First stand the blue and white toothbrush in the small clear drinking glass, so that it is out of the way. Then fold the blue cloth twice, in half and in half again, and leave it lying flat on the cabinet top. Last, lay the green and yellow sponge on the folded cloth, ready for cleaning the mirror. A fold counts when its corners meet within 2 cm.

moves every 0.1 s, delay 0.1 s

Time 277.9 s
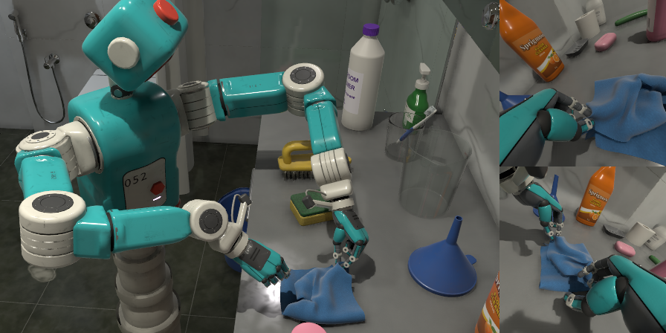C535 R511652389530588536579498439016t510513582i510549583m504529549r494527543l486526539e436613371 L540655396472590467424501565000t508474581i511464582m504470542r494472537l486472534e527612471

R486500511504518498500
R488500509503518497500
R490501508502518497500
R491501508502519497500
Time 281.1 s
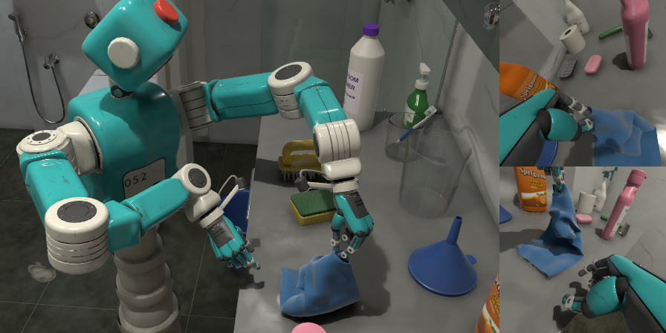C535 R503653397557581515525500403019t510511582i510551583m504529549r494527543l486526539e442618373 L534631379472595489433489573000t508474581i511464582m504470542r494472537l486472534e519601449

L495490495
L497496500500501500500
hold
L499500502500500500500
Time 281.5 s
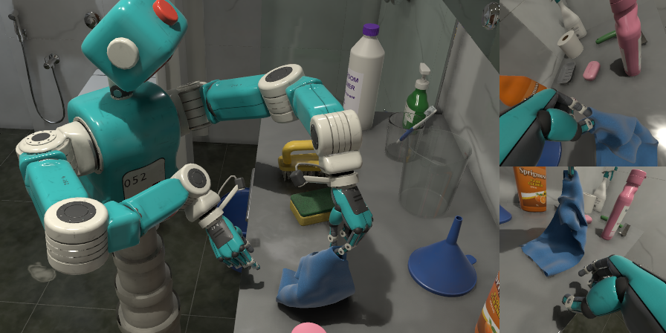C535 R503653397557581515525500403019t510511582i510551583m504529549r494527543l486526539e442618373 L532626376472596492434487574000t508474581i511464582m504470542r494472537l486472534e516600444

hold
hold
hold
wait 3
R502500500499497501500t500505500i500495500 L498500501
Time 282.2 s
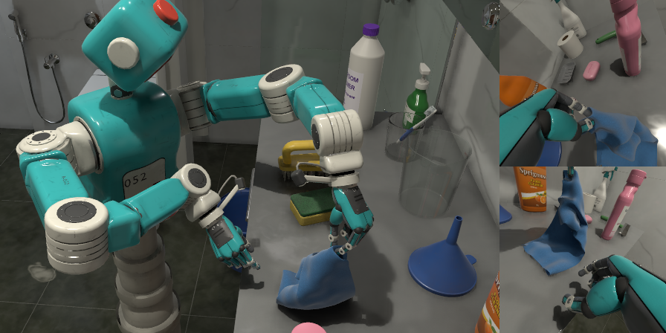C535 R503653397557581515525500403019t510511582i510551583m504529549r494527543l486526539e442618373 L532626376472596492434487574000t508474581i511464582m504470542r494472537l486472534e516600444

R505500500498494502500 L498501501501500500500
R509501499497490503500t500505500i500494500e501495501 L498502500501500501500
R512502498497486504500t500504500i500494500 L498502500
R514502497497483505500t500504500i500496500 L498501500501501501500
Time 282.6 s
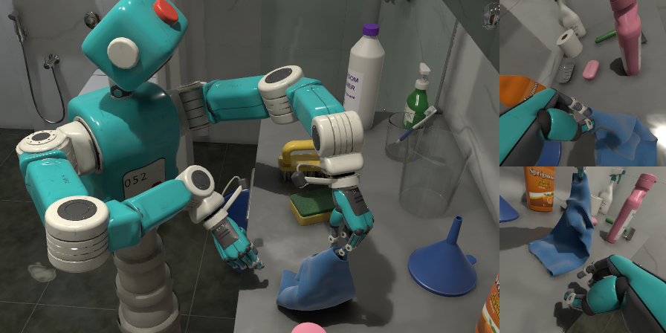C535 R504654397554582517531499405013t510515582i510547583m504529549r494527543l486526539e442617374 L532627376472596493435486574000t508474581i511464582m504470542r494472537l486472534e516600443

R515502497496482506500t500504499i500495499 L498501500
R515502496496482506500t501510498i502490497m500500499r500500499l500500499 L498502500501500501500
R514502496496482505500t500501500i500497500m499500500r500500501l500500499 L498502501501500501500
R514502497497482505500t501504499i501495499m500500499r499500500 L497502501
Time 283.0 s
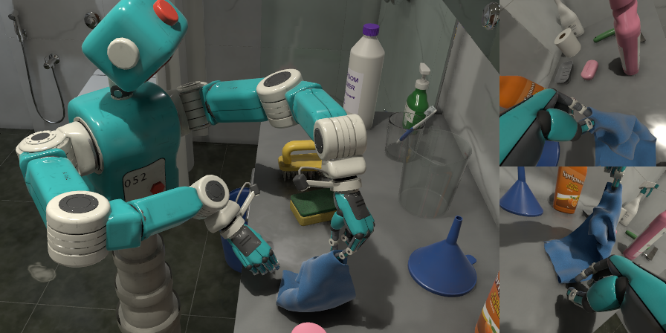C535 R512655396541588525556498417002t510521581i511539582m504529549r494527543l486526539e443615374 L532628375470595495435484574000t508474581i511464582m504470542r494472537l486472534e515601441

R514502498497483505500t500496501i499506501m500500501r500500501l500500501 L497502501501500501500
R512503498497485505500
R509504499497487504500t499497501 L498501501
R506507500498493502500 L497503501500501500500
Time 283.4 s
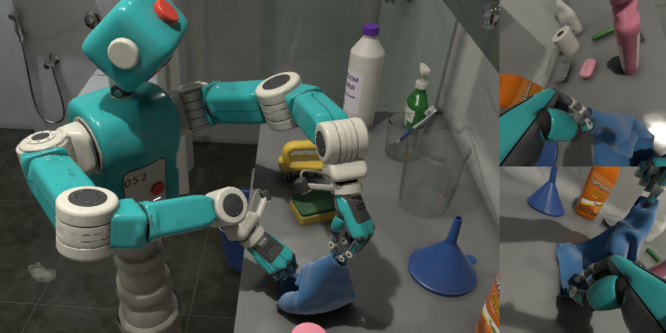C535 R518657394527592529575499434003t510521582i511540582m504529549r494527544l486526539e446614376 L532629375468595496436482574000t508474581i511464582m504470542r494472537l486472534e514602440

R504510501 L496504501
R502511501 L496504500
R500510501500501500500 L495503500
R496506504500504500500 L492503500
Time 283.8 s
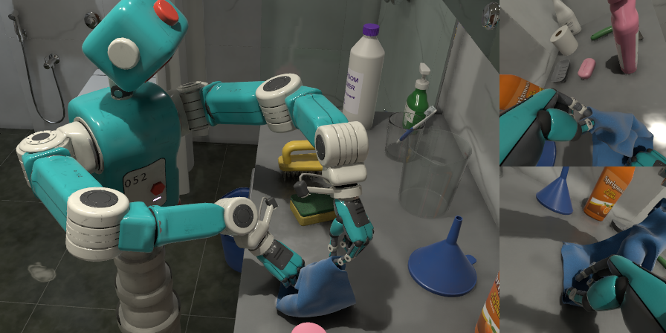C535 R520661394523593529579500439005t510520582i510542582m504529549r494527544l486526540e448616377 L532630374468595496436482575000t508474581i511464582m504470542r494472537l486472534e514602440

R491502509500507500500 L488503500
R488500511500508500500t500499500 L486502500
R487500510500508500500 L486502499e497498497
R488500510500508500500 L486502498e496497496
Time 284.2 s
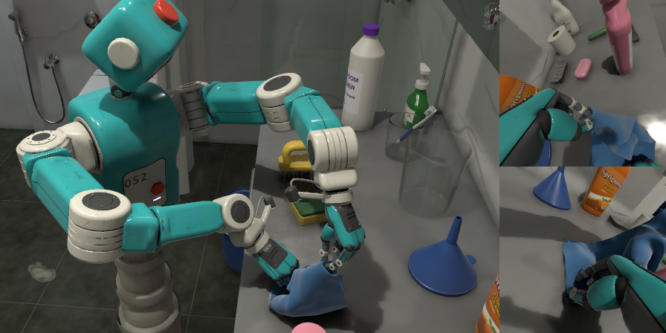C535 R518662397525593527574500432004t510521582i510542582m504529549r494527544l486526540e448617377 L528631373468595496436482575000t508474581i511464582m504470542r494472537l486472534e515602441

R490499510500507500500 L487502498
R496492507500500500500t499498501 L490503499
R503485503500492500500t500499500 L494503499
R508486500499486500500t500498500i500502500 L496502499
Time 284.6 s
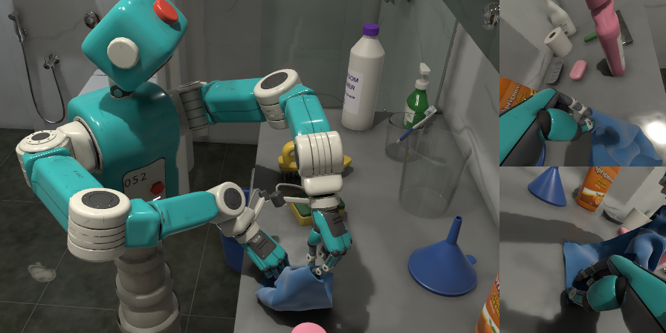C535 R515661400527593526568500427005t510520582i510542582m504529549r494527544l486526540e448616378 L524633372468595496436482575000t508474581i511464582m504470542r494472537l486472534e514601440

R510490499499483500500t500495500i500505500 L496501500
R512495498498482500500t500493500i500507500 L497501500
R514498498498482501500t500494500i500506500 L498501500
R515500498498481501500 L498501500
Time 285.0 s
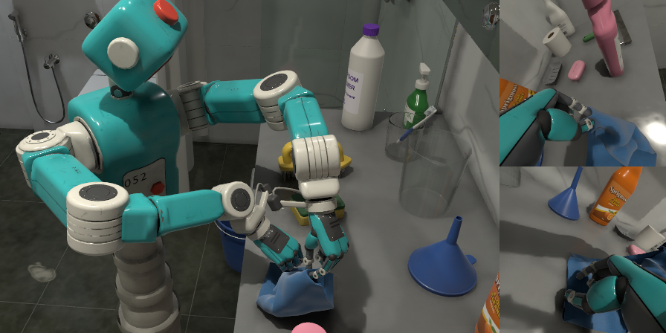C535 R519657400521593529583499444012t510516582i510546582m504529549r494527544l486526540e448614378 L523634371468595496436482575000t508474581i511464582m504470542r494472537l486472534e514601440

R515500498498481501500 L498500500
R513501499497482500500 L498500500
R510501500497485500500
R506501500498489501500
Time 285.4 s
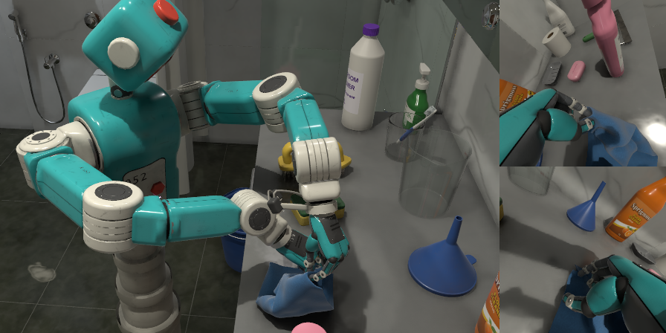C535 R526657399511595531595499469017t510512582i510550582m504529549r494527544l486526540e453616382 L523634370468595496436481575000t508474581i511464582m504470542r494472537l486472534e513601439

R502501501499493501500
hold
R498499501500499499500
hold
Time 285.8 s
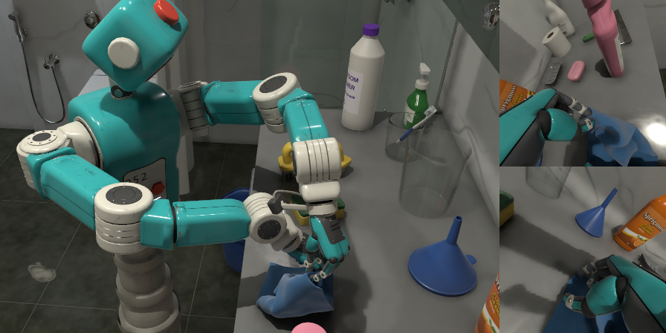C535 R528658399506595530598500479017t510512582i510550582m504529549r494527544l486526540e455619384 L523634370468595496436482575000t508474581i511464582m504470542r494472537l486472534e513601439

hold
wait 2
R497499501
R496499501
hold
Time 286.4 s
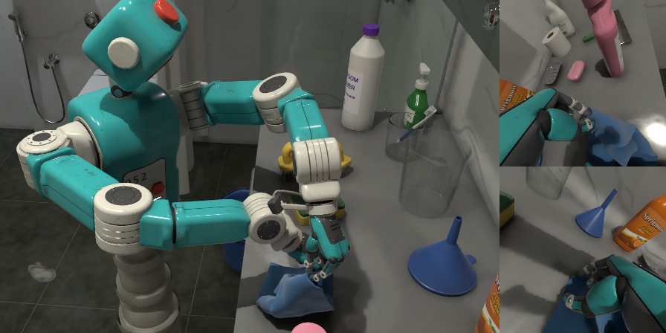C535 R528658399507595530598499480017t510512582i510550582m504529549r494527544l486526540e455619384 L523634370468595496436482575000t508474581i511464582m504470542r494472537l486472534e513601439

hold
hold
R497501501499497501500
R496504500498494501500
R496505500497493501500
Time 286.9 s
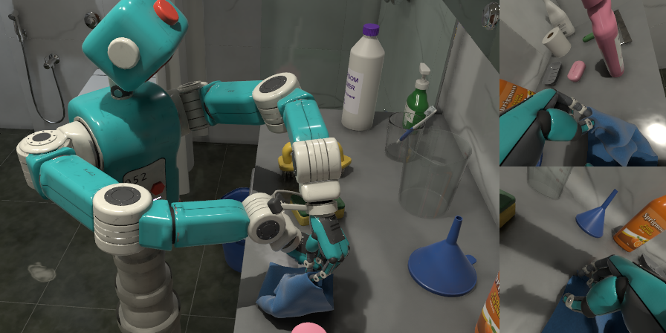C535 R528658399506595530598500481017t510512582i510550582m504529549r494527544l486526540e455619384 L523634370468595496436482575000t508474581i511464582m504470542r494472537l486472534e513601439

R496506500497493501500
R496505501
R497505501
R497505500
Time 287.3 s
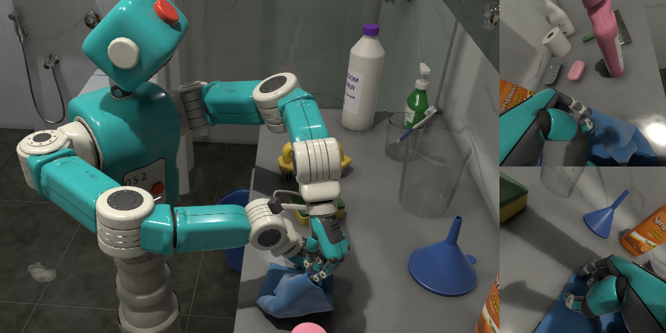C535 R527661398502596527599501490017t510512582i510550582m504529549r494527544l486526540e455621384 L523634370468595496436482575000t508474581i511464582m504470542r494472537l486472534e513601439

R498504500
R498502500
hold
R497500501
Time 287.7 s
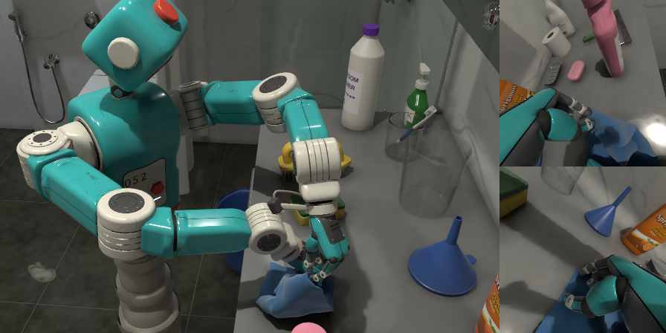C535 R527662398502596527599501490017t510512582i510550582m504529549r494527544l486526540e456622384 L523634370468595496436482575000t508474581i511464582m504470542r494472537l486472534e513601439

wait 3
Rt499500500
R498500501500499500500
R498501501
R497502501500499501500
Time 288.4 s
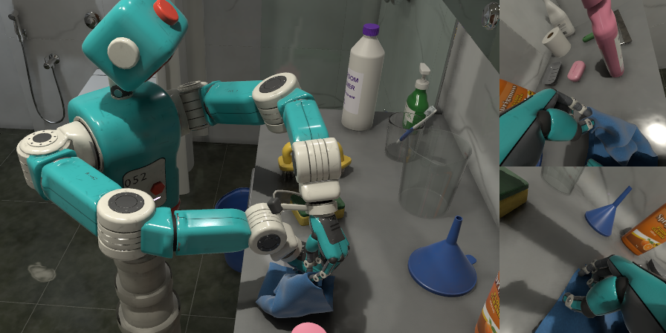C535 R527662398502596527600501490017t510512582i510550582m504529549r494527544l486526540e456622384 L523634370468595496436482575000t508474581i511464582m504470542r494472537l486472534e513601439

hold
Ri500499500
R497501501t499505500i500494500m500500499r500500499l500500499
R496502502t500511498i501489498m500500498r500500498l500500498
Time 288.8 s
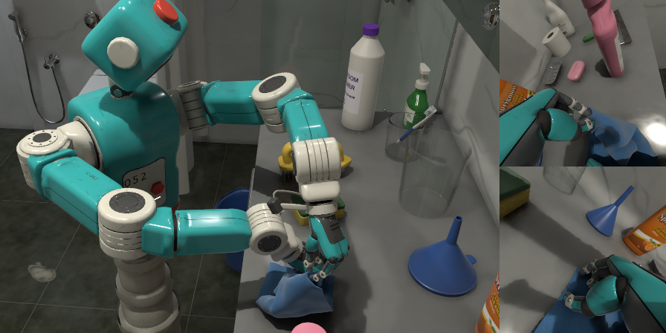C535 R527662398501596527600502491017t511513582i510550582m504529549r494527544l486526540e456622385 L523634370468595496436482575000t508474581i511464582m504470542r494472537l486472534e513601439

R495502502t500515497i501486497l501500498
R495501502t500514496i501488496m500500498r500500498
R495501502t500510497i501492498m500500498r500500498l501500498
R495500501m500500498
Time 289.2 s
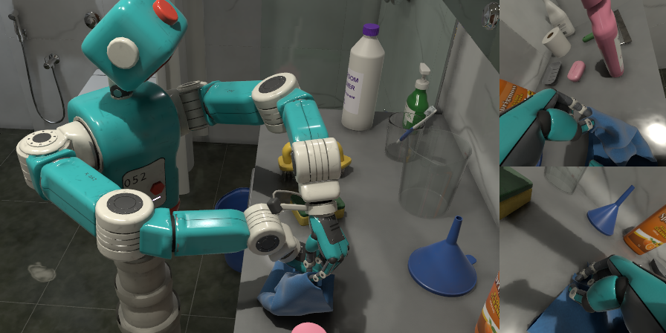C535 R526663398500596527600502491000t511525580i511537580m504529547r494527542l486526538e455622384 L523634370468595496436482575000t508474581i511464582m504470542r494472537l486472534e513602439

R495500501t500506499i501494499m500500498r500500498
R494500501i501493498m500500498l500500498
R494500502t500507498m500500498r500500498
R495501502t500508497i501492497m500500498
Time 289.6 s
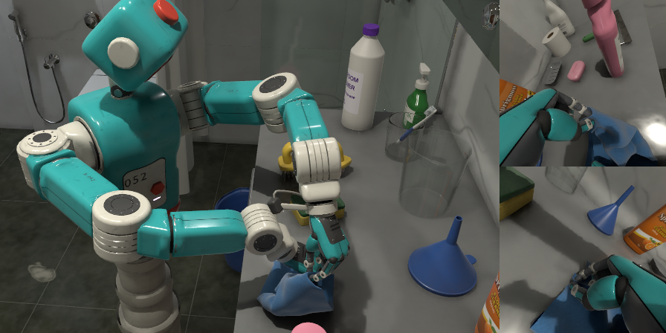C535 R525663398501596527600502491000t512526580i511537581m504529545r494527540l486526536e454622382 L523634370468595496436482575000t508474581i511464582m504470542r494472537l486472534e513601439

Rm500500498l500501499
Ri501491497r499501499
R497501501t500508497m500501499
hold
Rt500509497r500501499l500501500
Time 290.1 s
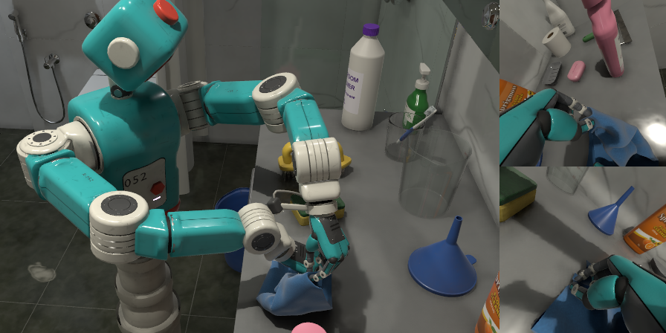C535 R524663399501596527600502491000t511527580i511537581m504530542r493528537l486527534e453622382 L523634370468595496436482575000t508474581i511464582m504470542r494472537l486472534e513601439

Ri501490496
hold
Rt500510496i502490496
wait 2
R497499501
R498496501
R498494501
R498492501
R498492501i501489495
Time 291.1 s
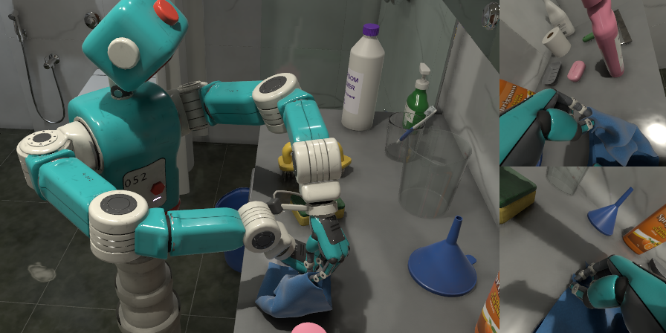C535 R524662398500596527600502491000t511527581i511537582m504530542r493528537l486528534e453621382 L523634370468595496436481575000t508474581i511464582m504470542r494472537l486472534e513601439

R497492500 L497500502
R497495500
hold
hold
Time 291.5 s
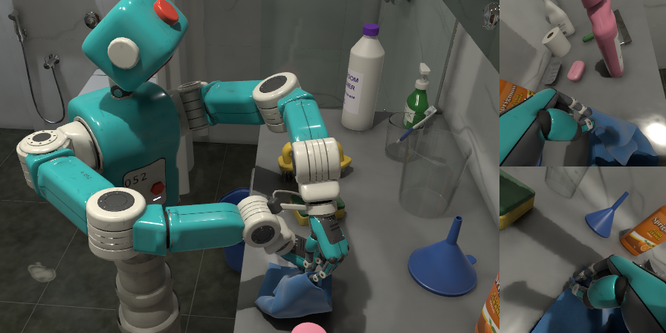C535 R524659398501596527600502491000t510527581i511537582m504530542r493528537l486528534e453620382 L523634370468595496436482575000t508474581i511464582m504470542r494472537l486472534e513601439

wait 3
R495495502500503500500
R492490502500506499500
R491488502500507499500
R491488502500507499500
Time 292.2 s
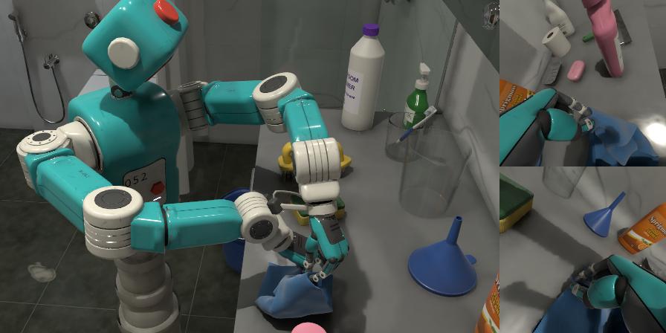C535 R523657399502596527599502487000t510527581i511537582m504530542r493528537l486528534e452618380 L523634370468595496436482575000t508474581i511464582m504470542r494472537l486472534e513601439

R492490502500507499500
R493491501500506499500e495491498
Re498493500
hold
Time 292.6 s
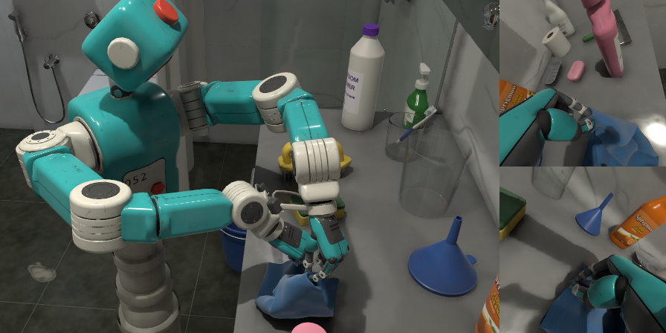C535 R521653399506596527597500478000t510527581i511537582m504530542r493528537l486528534e449613379 L523634370468595496436482575000t508474581i511464582m504470542r494472537l486472534e513602439

hold
hold
hold
Ri502490496
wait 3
Ri501490496
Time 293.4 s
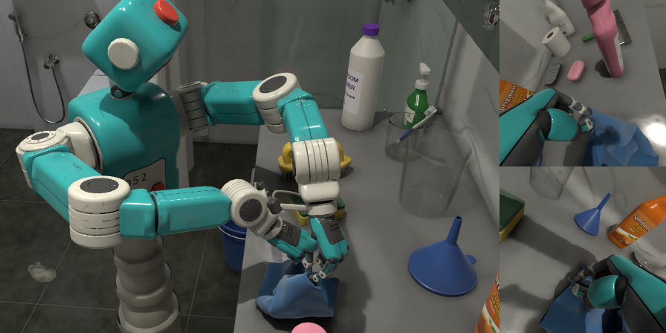C535 R520653399506596527597500477000t510527580i512536582m504530542r493528537l486528534e449612379 L523634370468595496436482575000t508474581i511464582m504470542r494472537l486472534e513602439

hold
hold
Rt502510496i501490495
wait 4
R495494501501502500500
R492489502501504499500
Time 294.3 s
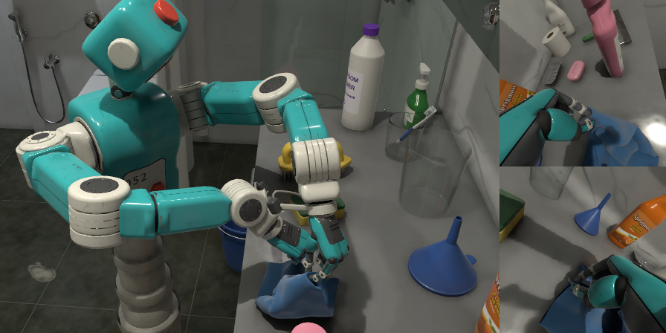C535 R520652399506596527597500477000t509527580i511536582m504530542r493528537l486528534e449612379 L523634370468595496436482575000t508474581i511464582m504470542r494472537l486472534e513602439

R490487502501505499500
R491487502501505500500
R492487502501504500500
R494488502501503500500
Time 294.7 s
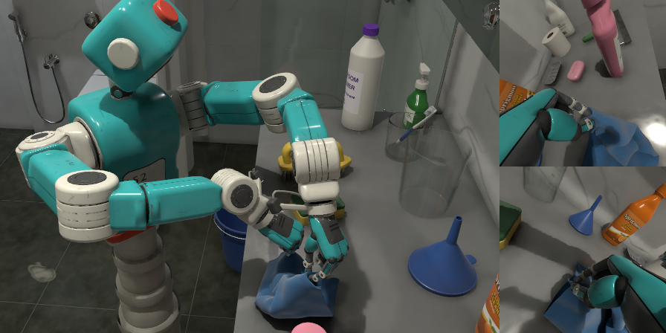C535 R517647399509596528595500470000t509528580i511536582m504530542r493528537l486528534e446608378 L523634370468595496436482575000t508474581i511464582m504470542r494472537l486472534e513601439

R495488501501503499500
R496489500501502499500
R497493500
R498497501500501500500
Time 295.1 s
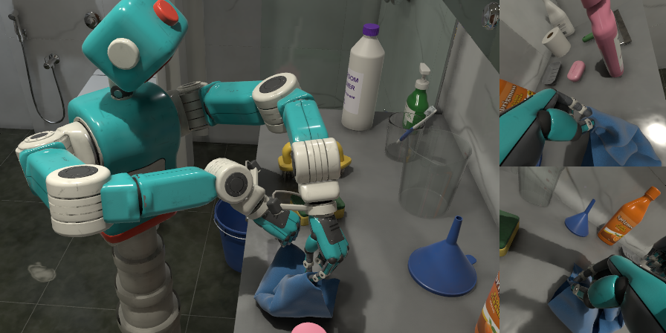C535 R516643399510595529594500467000t509528580i511536582m504530542r493528537l486528534e444605377 L523634370468595496436482575000t508474581i511464582m504470542r494472537l486472534e513602439

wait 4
R499500501
hold
R499500501
hold
hold
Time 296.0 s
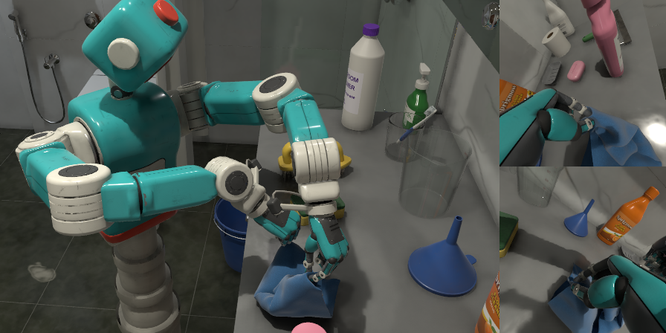C535 R516643399511595529594500466000t509528580i511536582m504530542r493528537l486528534e444605378 L523634370468595496436482575000t508474581i511464582m504470542r494472537l486472534e513602439

R504503499500499500500 L499498501
R510506497 L499496500
R513507497500499500500 L499496499
R513507498500499500500 L499496499
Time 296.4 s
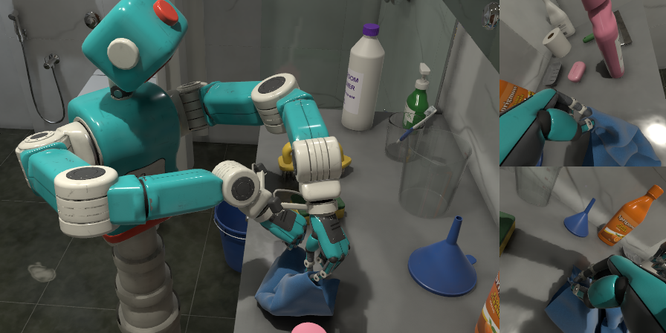C535 R519644398510595529594500467000t509528580i511536582m504530542r493528537l486528534e446607378 L523633370468595496436482575000t508474581i511464582m504470542r494472537l486472534e513602438

R513507498500499499500 L498497499
R511508497500499499500 L498498499
R510510497 L499500499
R509512498500499500500
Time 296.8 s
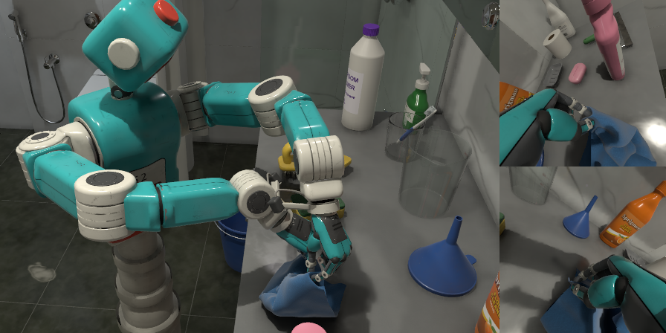C535 R525648397510595530595500469000t509528580i511536582m504530542r493528537l486528534e451610381 L524632369468595496436482575000t508474581i511464582m504470542r494472537l486472534e512602437

R508512498500499500500 L498501501
R506511498500499500500 L498501501
R505511498 L498501501
R503512499499499500500 L498501501
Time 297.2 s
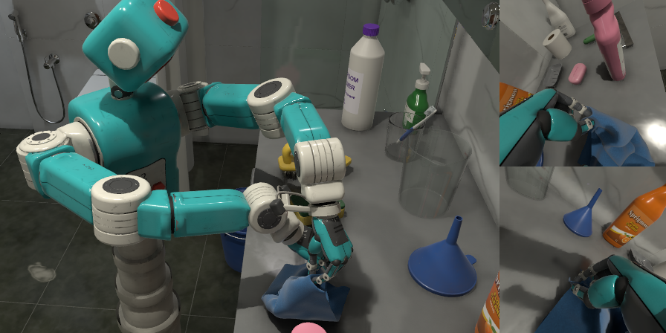C535 R530653396509595530595500470000t509528580i511536582m504530542r493528537l486528534e455615384 L524633368468595496436482575000t508474581i511464582m504470542r494472537l486472534e511602436

R502511500 L498501501
R501511500500499499500e504515504 L498502502
R500507500 L498501502
hold
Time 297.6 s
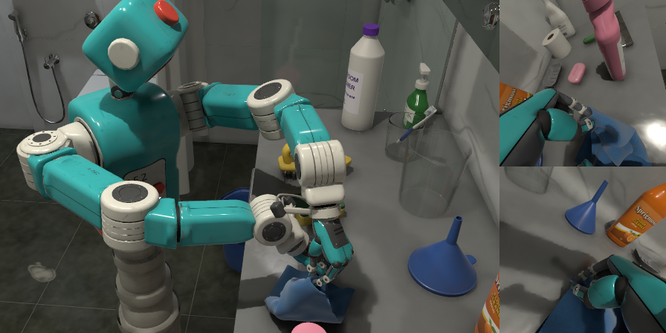C535 R531658395509595530596500471000t509528580i511536581m504530542r493528537l486528534e457620386 L524634368468595496436481575000t508474581i511464582m504470542r494472537l486472534e511603435

hold
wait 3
R497498501
hold
hold
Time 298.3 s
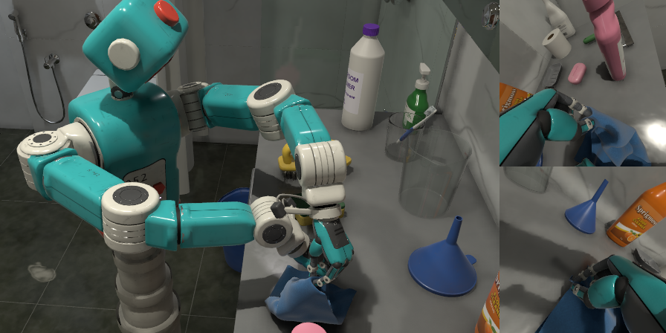C535 R532658395509595530596500471000t509528580i511536581m504530542r493528537l486528534e457620386 L524633368468595496436482575000t508474581i511464582m504470542r494472537l486472534e511603435

hold
R493491502499501497500 L497500502
R489482504497503493500
R487478505497504491500 L496499503
R486477507497504490500
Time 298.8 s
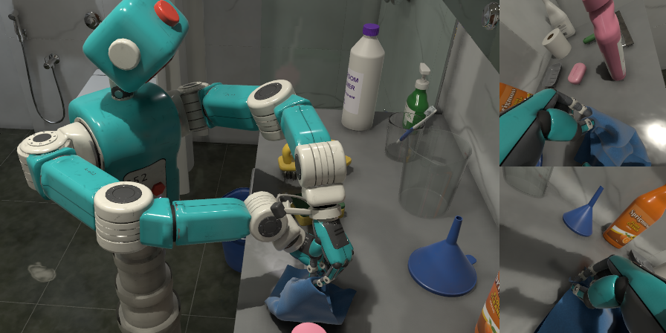C535 R530655395514595528595495469000t509528580i511536582m504530542r493528537l486528534e454617383 L524634368468595496436482575000t508474581i511464582m504470542r494472537l486472534e511603435

R486477508497504491500
R485479507498504492500 L498499503
R485481506498503493500
R484482506498503494500 L498500503
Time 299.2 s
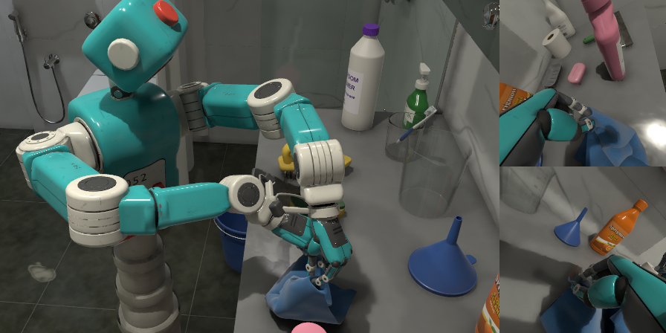C535 R525645398528593523591481464000t509528580i511536582m504530542r493528537l486528534e448610378 L524633368468595496436482575000t508474581i511464582m504470542r494472537l486472534e511603436

R483483507498503494500 L497500503
R484485507498503495500
R485486507498502495500 L497500503
R487487506499502496500 L497500503
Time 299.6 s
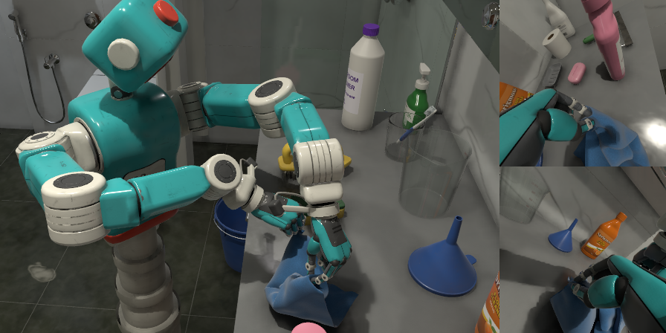C535 R519638400537591518588472461000t509528580i511536582m504530542r493528537l486528534e443607376 L524633368468595496436482575000t508474581i511464582m504470542r494472537l486472534e512602436

R491492504499501497500 L497500503
hold
R499500501500500500500
R499500501
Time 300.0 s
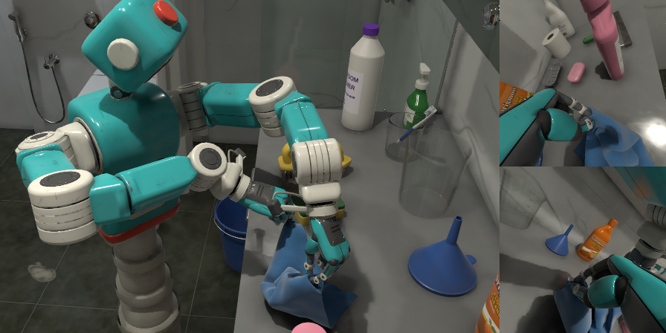C535 R516635401542589516586467460000t509528580i511536582m504530542r493528537l486528534e440606375 L523633369468595496436482575000t508474581i511464582m504470542r494472537l486472534e512602437

hold
hold
hold
R492500506501500502500
R486501512502501505500 L496500503
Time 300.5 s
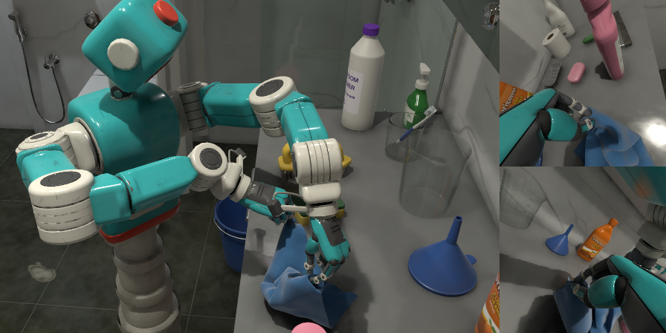C535 R516635401541590516586468460000t509528580i511536582m504530542r493528537l486528534e440606375 L523633369468595496436482575000t508474581i511464582m504470542r494472537l486472534e512602437

R483501514502501506500 L495500504
R483502514502501506500 L496499505
R486507510502500506500 L496500504
R490512505502499505500 L496501504
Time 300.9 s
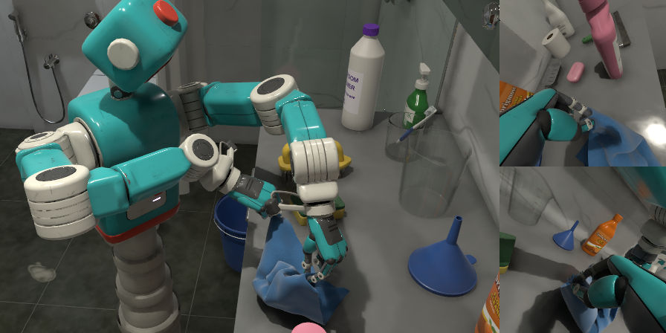C535 R510635406535592519588475458000t509528580i511536582m504530542r493528537l486528534e439604375 L522633369468595496436482575000t508474581i511464582m504470542r494472537l486472534e513602438

R494516501502499505500 L496501503
R497515500502499504500 L497500503
R498510500 L498500503
hold
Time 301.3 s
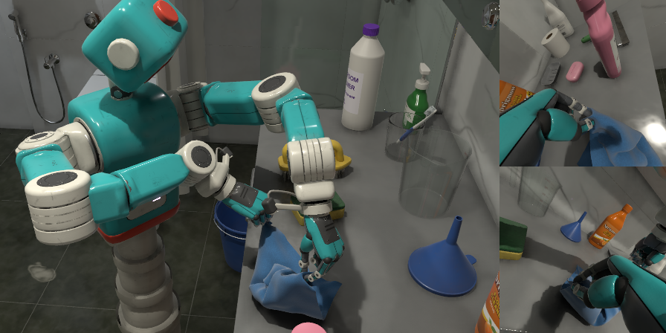C535 R507641407528594522590483459000t509528580i511536581m504530542r493528537l486528534e439606374 L522634370468595496436482575000t508474581i511464582m504470542r494472537l486472534e513601439

R499500501500500501500
hold
R499499501500500500500
hold
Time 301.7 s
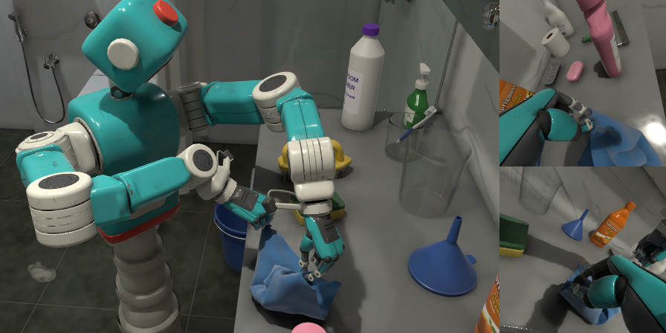C535 R507642407527594522590484459000t509528580i511536581m504530542r493528537l486528534e440606374 L522634370468595496436482575000t508474581i511464582m504470542r494472537l486472534e513601439

hold
R499500501
R500500500
hold
R499500501
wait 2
R509498494501500499500
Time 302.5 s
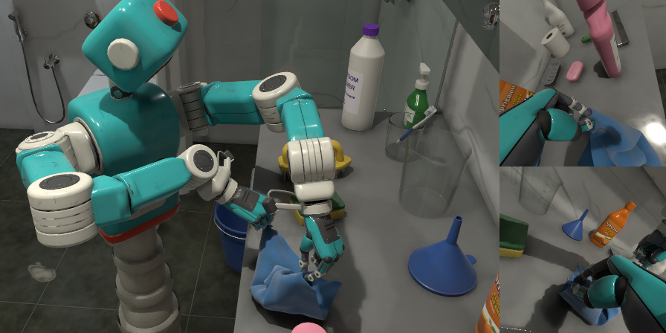C535 R507643407527594522590484459000t509528580i511536581m504530542r493528537l486528534e440607374 L522634370468595496436482575000t508474581i511464582m504470542r494472537l486472534e513601439

R521497488502500499500
R528499485502501499500
R530503485502501498500
R529510485503502498500
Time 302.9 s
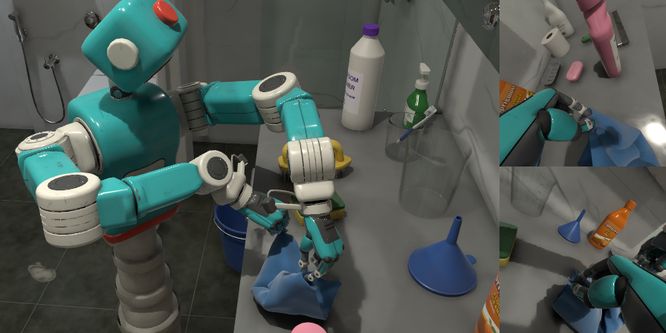C535 R515642403528593524589484458000t509528580i511536581m504530542r493528537l486528534e443608375 L522634370468595496436482575000t508474581i511464582m504470542r494472537l486472534e513601439

R527517485504502499500
R523521487503501500500
R519522490503501500500
R513521493503500500500
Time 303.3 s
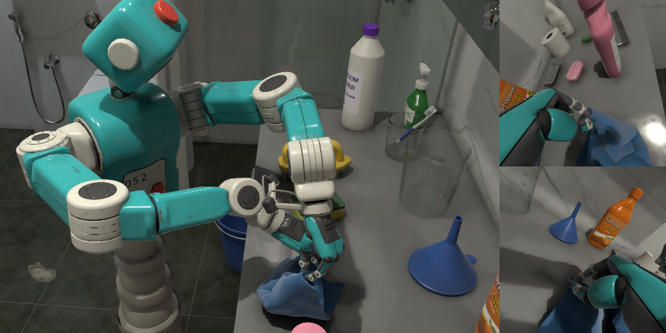C535 R527649397529591528589486456000t509528580i511536581m504530542r493528537l486528534e450614379 L522634370468595496436482575000t508474581i511464582m504470542r494472537l486472534e513601439

R508519496
R503512498501500500500
hold
hold
